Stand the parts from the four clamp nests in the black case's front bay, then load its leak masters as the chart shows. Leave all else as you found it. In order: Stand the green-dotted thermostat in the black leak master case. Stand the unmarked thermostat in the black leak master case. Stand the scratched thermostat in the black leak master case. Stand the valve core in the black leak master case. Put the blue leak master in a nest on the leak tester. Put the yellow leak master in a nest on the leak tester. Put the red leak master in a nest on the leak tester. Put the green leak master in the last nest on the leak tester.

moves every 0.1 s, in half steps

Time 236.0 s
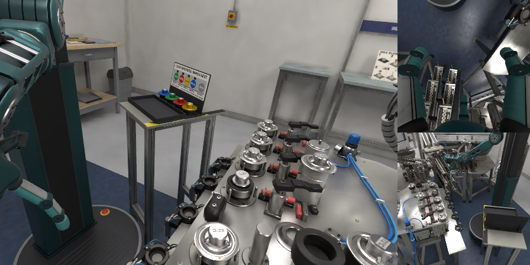C526 R436578304500600500587500450148t500416653i573542653m427542653e431507356

hold
R505494494499496497500t500506500i495497500m505497500
R512484484496488494500t500512500i490494500m510494500
R530468470492474489500t500511500i490494500m510494500
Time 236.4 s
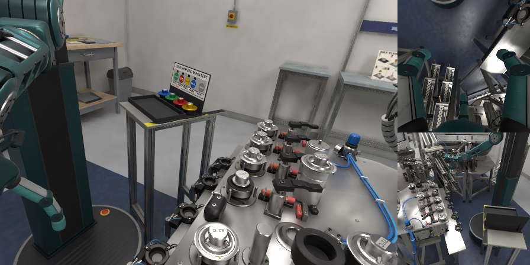C526 R438575301503600499590497456134t500425653i565538653m435538653e431506356

R550456462487462485500t500509500i491495500m509495500
R570448466487450485500t500506500i491495500m509495500
R586446475488442488500t500505500i491495500m509495500
R597446490487438489500t500505500i491495500m509495500
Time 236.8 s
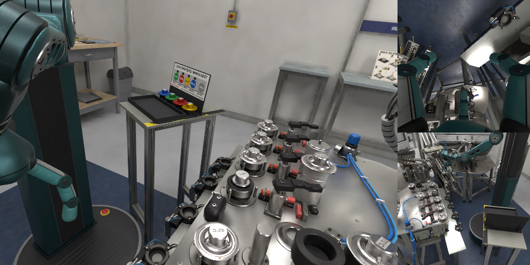C526 R455564295515599494599484494112t500433653i554531653m446531653e436506358

R600448505490438493500t500507500i491495500m509495500
R600456518492438498500t500508500i491495500m509495500
R597462525494440499500t500508500i490494500m510494500
R594470535493442501500t500508500i490494500m510494500
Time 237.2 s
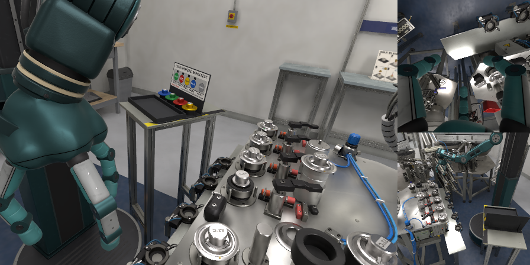C526 R476555299519598496591484539089t500442653i543525653m456525653e445506363

R592476543495444502500t500508500i490494500m510494500
R594480553496444505500t500508500i489494500m511494500
R593480559496446505500t500509500i489494500m511494500
R591482569496448507500t500512500i494497500m506497500
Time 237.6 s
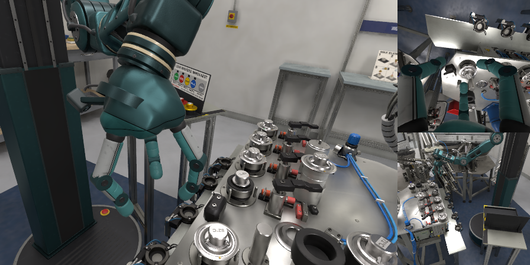C526 R496550311516599500568489573062t500453653i531518653m469518653e454507370

R586486574496450507500t500512500i495497500m505497500
R583486576496450507500t500513500i497498500m503498500
R578484576496450509500t500504499i492495498m508495498
R575486579496452509500t500514495i480488491m520488491
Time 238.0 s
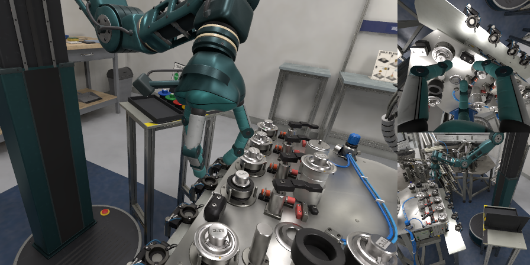C526 R513547328509600502537495593044t500466652i525514652m475514652e463508380

R570490584496452509500t500503499i498499499m502499499
R564494583496456509500t500501501i506503502m494503502
R558494577496460509500
R543492561497468505500
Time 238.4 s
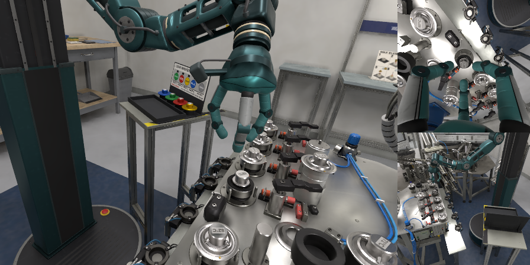C526 R526546345501600500506500600044t500469652i525515652m474515652e470507390

R526496546500478504500
R514500527501488503500
R504500511
hold
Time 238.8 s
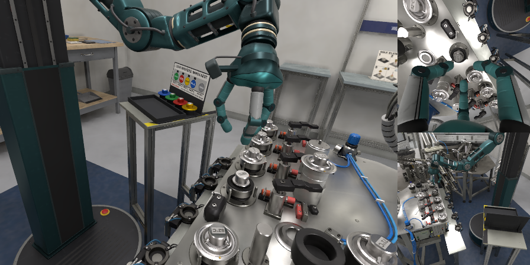C526 R529545350500600500498500600045t500468652i526515652m473515652e471507393

R500500500
hold
B497500495
B490500481
R496498498 B480501462
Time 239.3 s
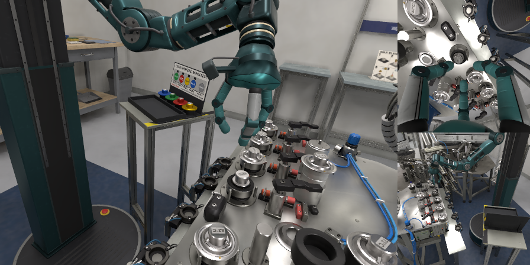C526 R527546348499600500500500600045t500468652i526515652m473515652e469507393

R492496498 B472501447
R489494499 B467502439
B466502436
B468502440
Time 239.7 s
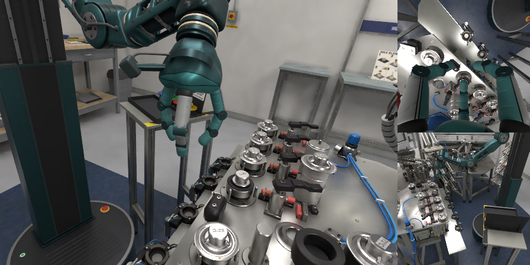C526 R497545333500600500518500598045t500468652i526515652m473515652e450507387

B474501451
B482501467
B493500484
R505504498 B506500491
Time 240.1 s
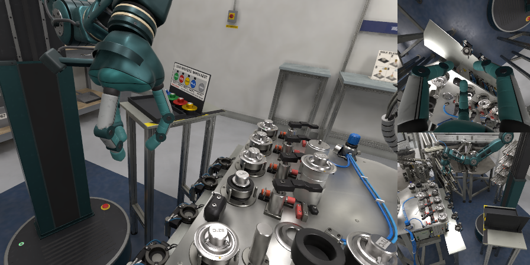C526 R479545327500600500528500596045t500468652i526515652m473515652e438507385

R507504499 B523500483
R505504494 B538499469
B549498457
B554498454
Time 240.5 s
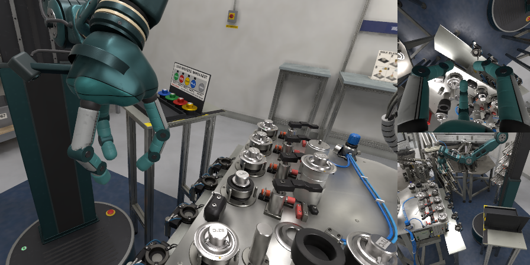C526 R479545308500600500536500593045t500468652i526515652m473515652e442507370

B552498456
R497500501 B544499462
B532499472
B516500486
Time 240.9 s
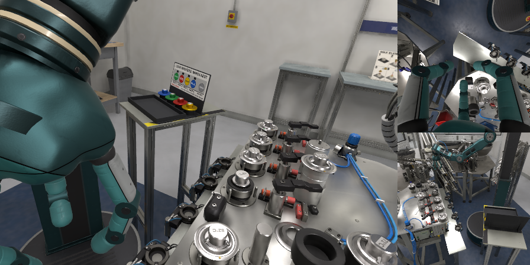C526 R476546281500600501546499589045t500468652i526515652m473515652e446507348

R497494510 B504500500
B500500513
B501500522
R504500502 B502500530
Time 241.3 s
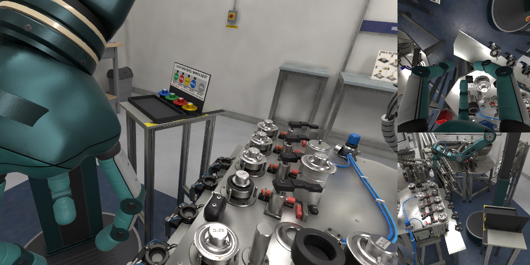C526 R479545283500600500544500590045t500468652i526515652m473515652e448507348

R506504496 B504500538
B505500547
R502500501 B505500554
B506500560
